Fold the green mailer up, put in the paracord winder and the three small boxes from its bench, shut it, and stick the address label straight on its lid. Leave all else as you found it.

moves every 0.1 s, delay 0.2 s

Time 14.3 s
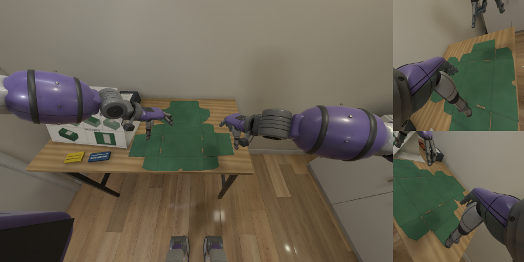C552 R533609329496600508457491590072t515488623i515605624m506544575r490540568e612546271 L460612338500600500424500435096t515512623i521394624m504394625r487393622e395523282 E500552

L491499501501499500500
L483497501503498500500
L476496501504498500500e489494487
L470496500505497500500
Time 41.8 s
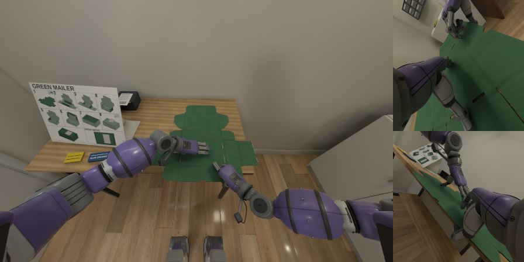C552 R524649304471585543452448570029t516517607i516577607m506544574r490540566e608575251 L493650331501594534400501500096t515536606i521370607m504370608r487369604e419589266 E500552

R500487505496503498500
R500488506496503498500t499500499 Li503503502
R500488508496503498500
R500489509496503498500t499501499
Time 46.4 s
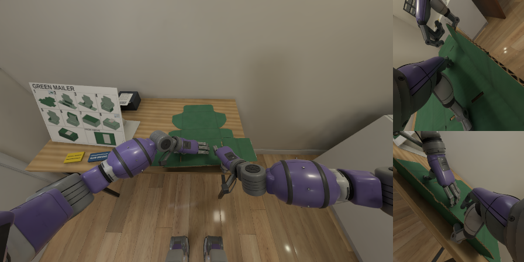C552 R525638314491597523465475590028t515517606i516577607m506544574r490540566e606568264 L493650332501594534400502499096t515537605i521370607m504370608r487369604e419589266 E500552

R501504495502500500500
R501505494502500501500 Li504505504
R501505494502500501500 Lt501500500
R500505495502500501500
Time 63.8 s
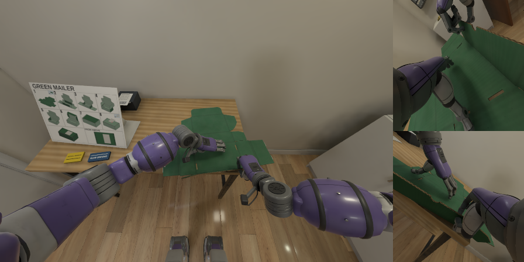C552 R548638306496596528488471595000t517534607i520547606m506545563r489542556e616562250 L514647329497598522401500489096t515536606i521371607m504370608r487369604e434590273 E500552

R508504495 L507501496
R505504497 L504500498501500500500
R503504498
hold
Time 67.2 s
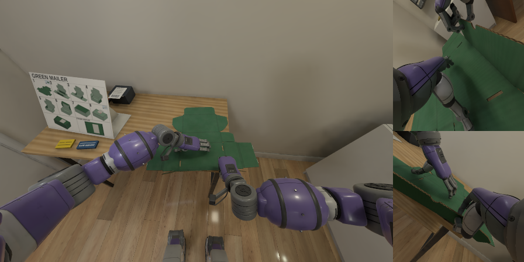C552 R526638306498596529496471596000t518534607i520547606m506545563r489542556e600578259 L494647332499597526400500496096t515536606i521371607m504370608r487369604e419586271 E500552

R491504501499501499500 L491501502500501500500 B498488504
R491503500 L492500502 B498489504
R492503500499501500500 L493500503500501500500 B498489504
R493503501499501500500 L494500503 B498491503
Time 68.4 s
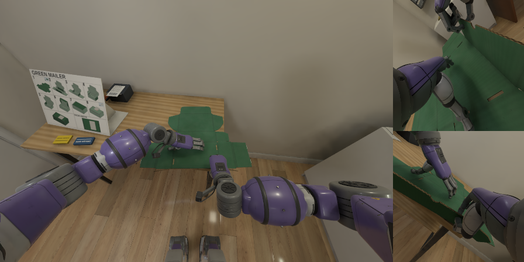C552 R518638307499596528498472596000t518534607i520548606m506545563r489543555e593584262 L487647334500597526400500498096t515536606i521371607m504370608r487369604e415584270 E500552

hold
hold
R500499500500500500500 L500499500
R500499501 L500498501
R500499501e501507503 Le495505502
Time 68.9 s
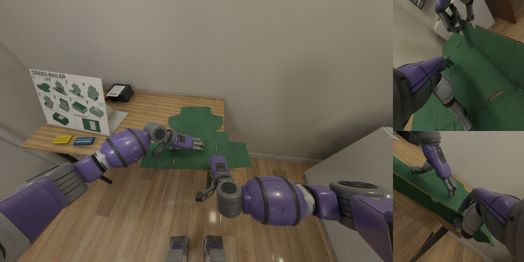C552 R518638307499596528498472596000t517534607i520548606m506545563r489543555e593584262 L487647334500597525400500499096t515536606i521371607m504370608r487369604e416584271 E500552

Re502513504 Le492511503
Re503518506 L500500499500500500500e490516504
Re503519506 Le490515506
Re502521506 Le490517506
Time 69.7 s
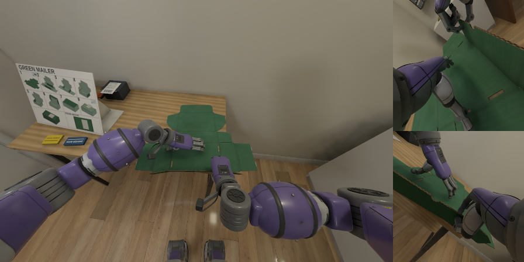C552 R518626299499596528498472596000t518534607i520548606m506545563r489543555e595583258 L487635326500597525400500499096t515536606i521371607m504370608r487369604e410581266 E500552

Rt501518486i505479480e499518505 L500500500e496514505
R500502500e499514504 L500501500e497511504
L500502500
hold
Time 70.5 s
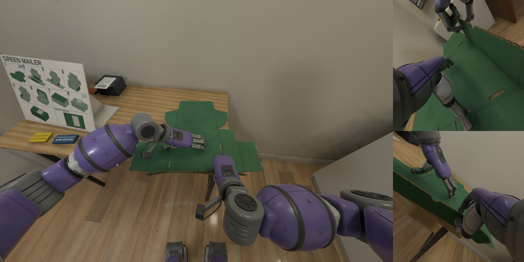C552 R518616295499596528498472596000t518534607i520548606m506545563r489543555e594583256 L487624322500597525400500499096t515536606i521371607m504370608r487369604e407579264 E500552

L499504500
L499508501
L498510501
L499509501
L498509501
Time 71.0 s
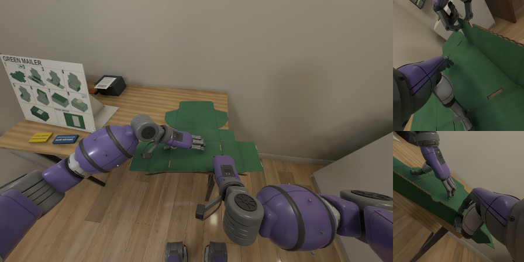C552 R518616295499596528498472596000t518534607i520548606m506545563r489543555e594583256 L486626322500597525400500499096t515536606i521371607m504370608r487369604e407579264 E500552

L499508500
L499508500500500501500
Lt500499501
Lt500499502
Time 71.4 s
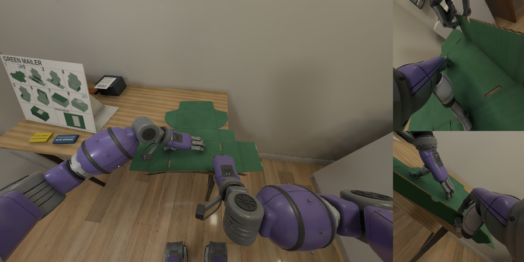C552 R518616295499596528498472596000t518534607i520548606m506545563r489543555e594583257 L486628323501597526400501499096t515537605i521370606m504369608r487369604e408580263 E500552

Li501502502
Rt500516491i504483485
Rt500505497i501493496 Lt501499502i501502503
Rt500499500i500500501 Lm501501501
Rt500499500i500501501 Li501503503
Rt500498500i499502501 L499508500t501499501
Rt500497499i499502500 Li501504503
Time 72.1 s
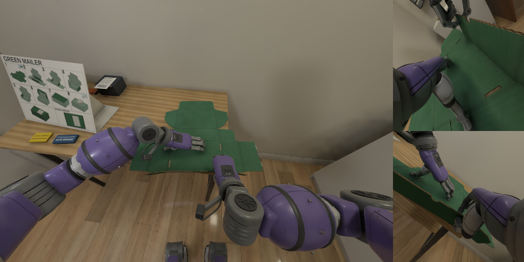C552 R518616295499596529498471596000t517533608i520548607m506545563r489543555e594583257 L486628323500597526400501499096t515537606i521368606m504369608r487369604e408580263 E500552

Rt500494500i499507500m500500502r500499502
Rt500492500i499515500m500499505r500499505 Lt501498501i501505503
Rt499489499i498519500m500499504
Rt498488502i498519500m500497505r500499505 Lt501498502m501501501
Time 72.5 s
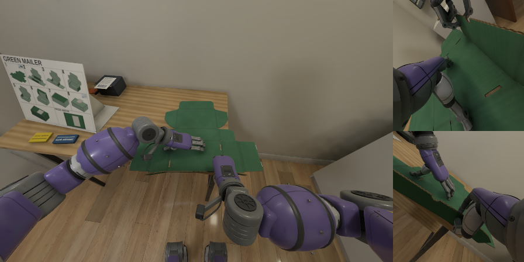C552 R518616295499596528498472596003t517530607i519551607m507545564r489543556e594583256 L486628323501597526400501499096t515537606i521369606m504369608r487369604e408580263 E500552

Rt498489504i498514500m500498506r501499505 Lm501501501
Rt499495501m500499506r501499504 Li501505504
Rt500500498i499503500m500501505r500499503
Rt500503497m500502503r500499502 Li501506504
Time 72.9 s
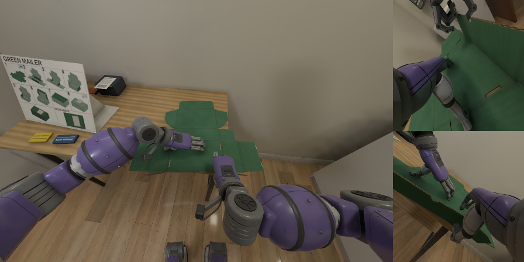C552 R518616295499596528498472596028t516515609i517575608m507542570r490541562e594583256 L486628323501597526400501499096t515537605i521369606m504369608r487369604e408580263 E500552

Lt501497503
Rt500501499m500501500
Li502506504
hold
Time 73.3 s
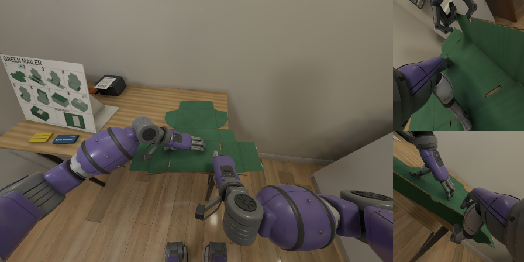C552 R518616295499596528498472596029t516517607i516577608m507544575r490540566e594583256 L486628323501597526400501499096t515537606i521369606m504369608r487369604e408580263 E500552

Li502507504
R500498501
R500492501 Li501507505
R499491501
hold
R500499501
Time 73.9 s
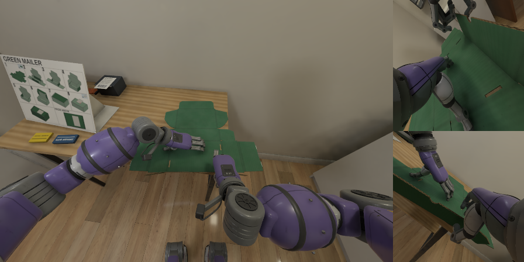C552 R518614295499596528498472596029t516517607i516577608m507544575r490540566e594583257 L486628323501597526400501499096t515537606i521370606m504370608r487369604e408580263 E500552

Li501507505m500502500
hold
R500501502 Li501508505
R500501509498501500500
R501500516495502500500 Lt501496503m500500501
R501497519492502500500 Li502508505
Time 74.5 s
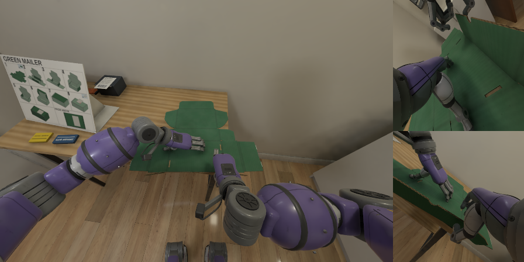C552 R518613295499596528498472596029t516517607i516577608m507544575r490540566e594583257 L486628323501597526400501499096t515537606i521370606m504371608r487369604e408580263 E500552

R501494517491501500500 Lm500499500
R501491516491500500500 Lt501496504
R501489516491499500500
R502489518493498500500
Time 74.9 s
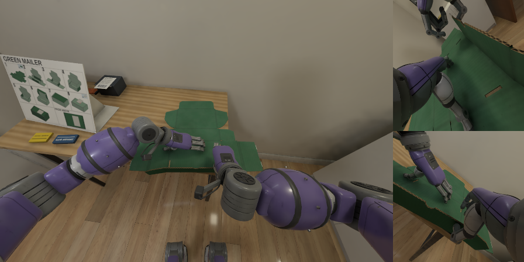C552 R518612301500598519501481598029t516516607i516577608m507544575r490540566e593581261 L486628323501597526400501499096t515537605i521370607m504370608r487369604e408580263 E500552

R504492519496496500500e506487512 Li502508506
R508496521498491500500
R511499520500487500500 Li502509506
R513500520501486500500
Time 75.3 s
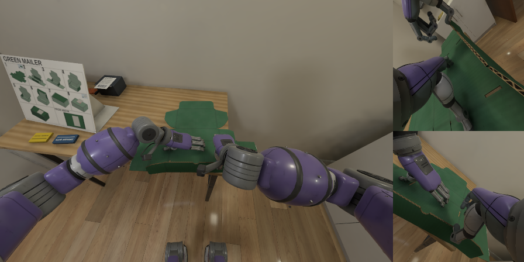C552 R519608307500600509498491600029t516516607i516577608m507544575r490540566e594577267 L486628323501597526400501499096t515537606i521370606m504370608r487369604e408580263 E500552

R513501520501486500500
R512502520501486500500
R512502520501485501500
R512502518502485502500
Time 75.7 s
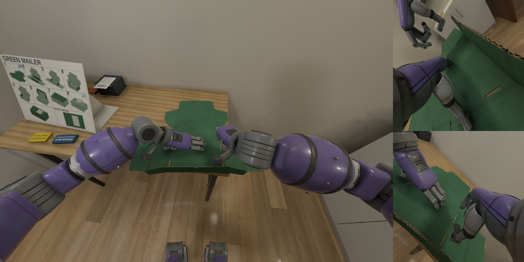C552 R524608315499600509479491597029t516516607i516577608m507544575r490540566e602569265 L486627322501597526400501499096t515537606i521370607m504370608r487369604e407580263 E500552

R513503516503485503500
R513504515504486503500
R512504515504486503500
R511504515504486503500 Li502509506
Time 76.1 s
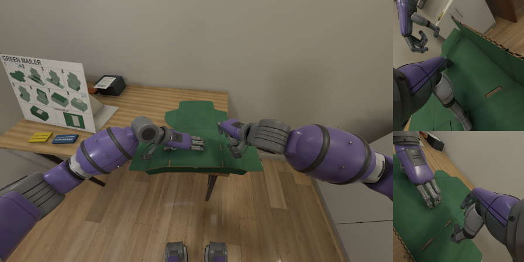C552 R528608323495599511459488590029t516516607i516577608m507544575r490540566e609562262 L486627322501597526400501499096t515537606i521370607m504370608r487369604e407580263 E500552

R512504515504486503500
R512505515504486503500
R512504515504485503500 Lt502496503
R512504515504485503500
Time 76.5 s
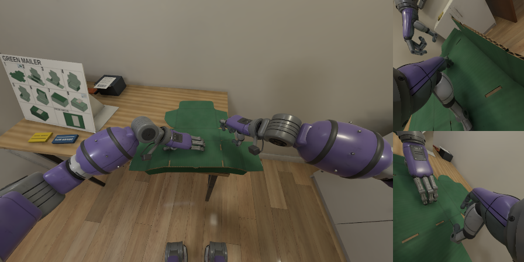C552 R533610329488598515442481579029t516516607i516577608m507544575r490540566e613557259 L486627322501597526400501499096t515537606i521370607m504370608r487369604e407580263 E500552

R513504515504486504500 Li502510506
R511507513504487505500
R509510512504488506500
R507512512504488506500
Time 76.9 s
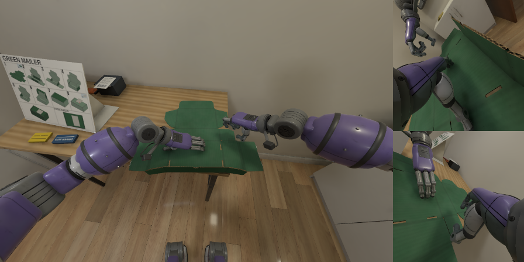C552 R538611335480596517428474564029t516516607i516577608m507544575r490540566e615551261 L486627322501597526400502499096t515537605i521370607m504370608r487369604e407580263 E500552

R508514512504486507500
R508514513505485509500
R508514513505485509500
R505515511505488508500
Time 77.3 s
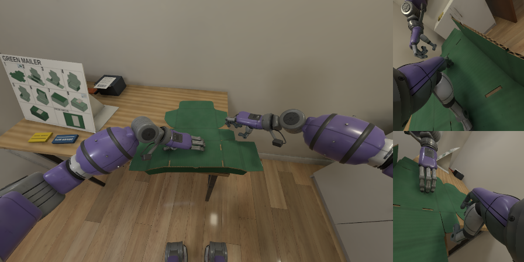C552 R541616340469593518420464548029t516516607i516577608m507544575r490540566e612557261 L486627322501597526400502499096t515537605i521370607m504370608r487369604e407580263 E500552

R501518508504492506500
R498521506502494505500
R497521506502495504500 Lt501495504
R497518504501496503500
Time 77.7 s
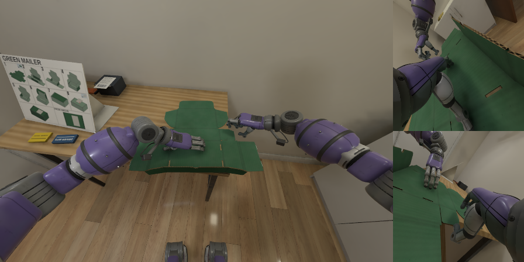C552 R543622344455587518418451532029t516516607i516577608m507544575r490540566e603568264 L486627322501597526400502499096t515537605i521370607m504370608r487369604e407580263 E500552

hold
R500503501500500500500
hold
hold
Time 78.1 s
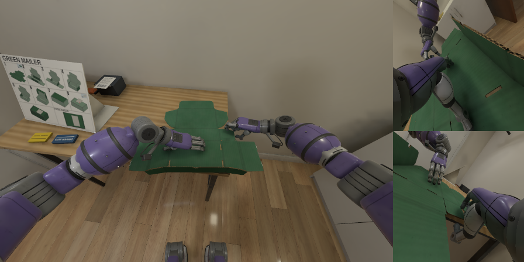C552 R541628345449585516419447526029t516516607i516577608m507544575r490540566e596573268 L486627322501597526400502499096t515537605i521370607m504370608r487369604e407580263 E500552

R493500501
R486500501
R482501500
R484500500
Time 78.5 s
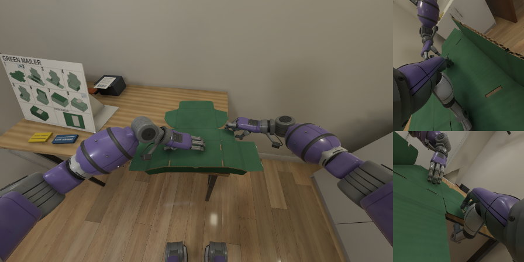C552 R541628346450585517419447526029t516516607i516577608m507544575r490540566e596573268 L486627322501597526400502499096t515537605i521370607m504370608r487369604e407580263 E500552

R491494500500500499500e503495502
R496487501499499498500
R499483501499499496500
R496483501498498494500
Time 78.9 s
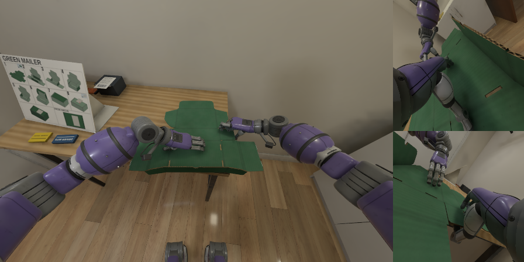C552 R535628345450585516419448526029t516516607i516577608m507544575r490540566e595574268 L486627322501597526400502499096t515537605i521370607m504370608r487369604e407580263 E500552

R492481501498498493500
R488480501497498492500
R484482501497498491500
R481486501497498490500
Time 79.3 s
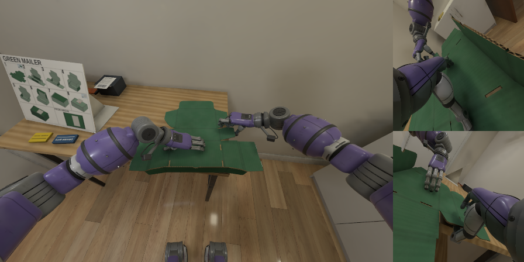C552 R533621345457589513415455526029t516516607i516577608m507544575r490540566e599568270 L486628323501597526400502499096t515537605i521370607m504370608r487369604e407580263 E500552

R479489501497498490500t501500500e497482517
R477492500498497491500
R476495500498497492500
R476499500498498493500t500501500
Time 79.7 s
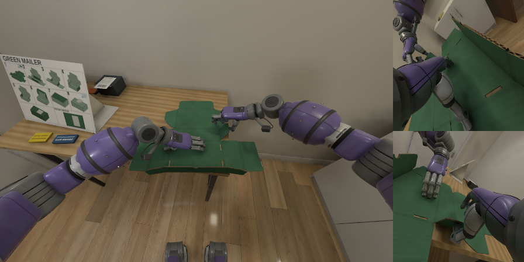C552 R527615345469595509409468525029t516516607i516577608m507544575r490540566e599561276 L486627322501597526400502499096t515537605i521370607m504370608r487369604e407580263 E500552

R478504500498498494500
R477507500499498494500
R479510500499498496500t500501499
R480512500499497497500e484501511
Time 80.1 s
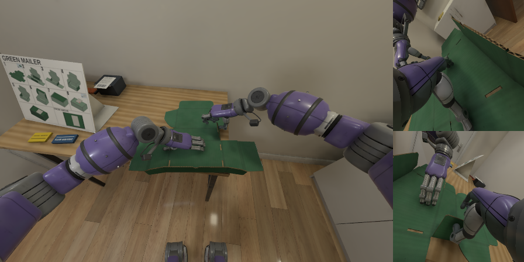C552 R517614345479598505405478522029t516516607i516577608m507544575r490540566e594557282 L486627322501597526400502499096t515537605i521370607m504370608r487369604e407580263 E500552

R483515500
R486515501500498500500 Lt502495504
R490515501
R493514500500499500500t500499500
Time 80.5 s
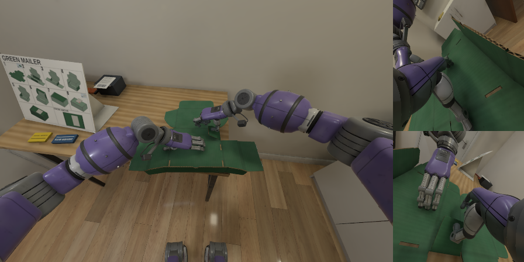C552 R509618344483599503403483519028t516517606i516577608m507544575r490540566e587558287 L486627322501597526400502499096t515537605i521370607m504370608r487369604e407580263 E500552

R497509501
Li502509506
Rt499499500
hold
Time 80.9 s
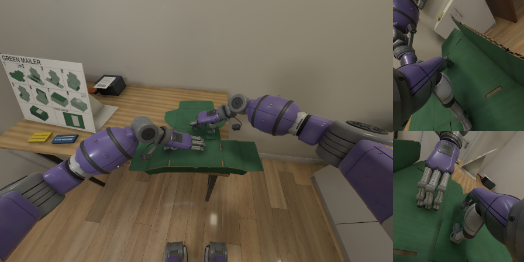C552 R506623344483599503403483518028t516517606i516577608m507544575r490540566e584561287 L486627322501597526400502499096t515537605i521370607m504370608r487369604e407580263 E500552

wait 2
Rt500499500
hold
R500501502
hold
R500501501 Lt502496504
Li503509506
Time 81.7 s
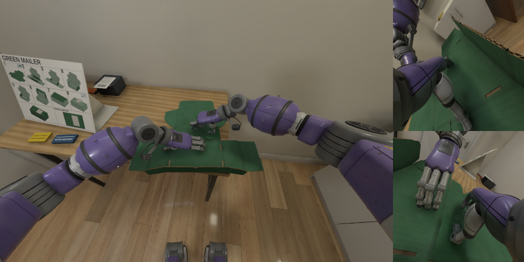C552 R506623345483599503403483518029t516516607i516577608m507544575r490540566e583561287 L486627322501597526400502499096t515537606i521370607m504370608r487369604e407580263 E500552

Lt502496503
hold
Rt501500500
Lt502496503
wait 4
Li502509505
Lt502497503
hold
hold
Li502509506
hold
hold
R502495500500499500500
R504488500500498500500
R508483501500497500500
R511483500500496500500
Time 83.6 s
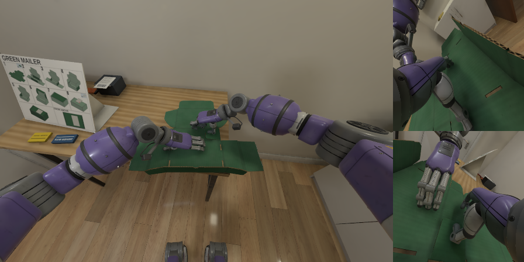C552 R507622344483599503403483517029t516516607i516577608m507544575r490540566e584561287 L486627322501597526400502499096t515537605i521370607m504370608r487369604e407580263 E500552

R516484500500496499500
R518487500500496498500t499500500
R521490500500496498500e510489498
R521494500499496498500
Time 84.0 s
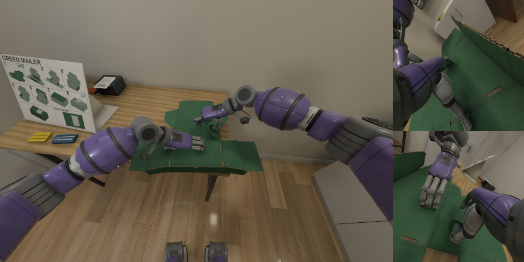C552 R512615344484599502402484512029t517516607i516577608m507544575r490540566e587557287 L486627322501597526400502499096t515537605i521370607m504370608r487369604e407580263 E500552

R521499500499497498500
R519502500499497498500
R517504500500497498500
R513504500500498499500
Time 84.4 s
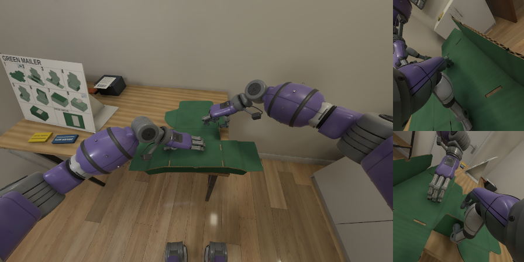C552 R521613344487599501401487507029t516516607i516577608m507544575r490540566e591554286 L486627322501597526400502499096t515537605i521370607m504370608r487369604e407580263 E500552

R508503500 Li502509507
hold
Lt501496503
hold
